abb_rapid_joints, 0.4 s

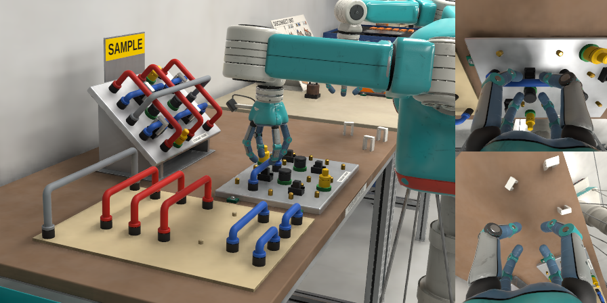R joints 56 92 -47 120 99 -90 -60, 372 -400 145, 0 0 -100, -23 97 0, 45, tips 0 -29 123, 29 0 123, 0 30 123, -30 0 123. L joints 89 35 -82 100 -88 80 38, 420 62 64, 0 0 -100, 71 -70 0, 39, tips 0 26 123, 27 0 123, 0 -27 123, -27 0 123. Torso joints 435. Base. Camera -67 1396 477, 38 -88 -27, -91 -41 3
T_ROB_R: MoveAbsJ [56.2,92.1,-46.6,119.5,99.5,-90.5,-60.3], vmax, fine, tool0;
T_ROB_R: g_MoveTo 45.5;
T_ROB_R: Set_thumb [0.0,-29.1,123.0];
T_ROB_R: Set_index [29.4,0.0,123.0];
T_ROB_R: Set_middle [0.0,29.8,123.2];
T_ROB_R: Set_ring [-29.6,0.0,122.9];
T_ROB_L: MoveAbsJ [89.4,34.8,-82.4,99.8,-88.4,80.0,37.8], vmax, fine, tool0;
T_ROB_L: g_MoveTo 39.5;
T_ROB_L: Set_thumb [0.0,26.2,122.8];
T_ROB_L: Set_index [27.2,0.0,123.0];
T_ROB_L: Set_middle [0.0,-26.6,122.8];
T_ROB_L: Set_ring [-26.7,0.0,122.8];
Set_torso [435.0];
Set_base [0.0,0.0,0.0];

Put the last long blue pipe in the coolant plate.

T_ROB_R: MoveAbsJ [56.2,92.1,-46.6,119.6,99.4,-90.5,-60.3], vmax, fine, tool0;
T_ROB_R: g_MoveTo 45.2;
T_ROB_R: Set_thumb [0.0,-28.3,123.0];
T_ROB_R: Set_index [28.6,0.0,122.9];
T_ROB_R: Set_middle [0.0,29.9,123.1];
T_ROB_R: Set_ring [-28.8,0.0,122.8];
T_ROB_L: MoveAbsJ [90.5,43.0,-80.0,107.8,-85.6,82.1,37.8], vmax, fine, tool0;
T_ROB_L: g_MoveTo 39.6;
T_ROB_L: Set_index [27.9,0.0,122.9];
T_ROB_L: Set_middle [0.0,-27.0,123.0];
T_ROB_L: Set_ring [-26.8,0.0,122.8];
